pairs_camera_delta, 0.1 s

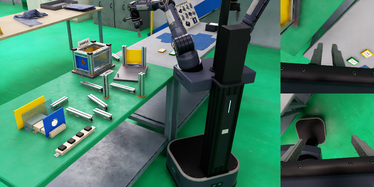R 663 -546 2082, 0 88 48, 95 -15 26, 110. L -7 -459 2205, 21 85 49, -8 -48 87, 21. Base. Camera 888, 0 -87 -49

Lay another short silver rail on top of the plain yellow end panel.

R: position x=+0 y=+0 z=+0 rotation rx=+0.1 ry=+0.0 rz=+0.0 | L: position x=-1 y=+0 z=+0 | base forward=+0 left=+0 turn_left=+0.0
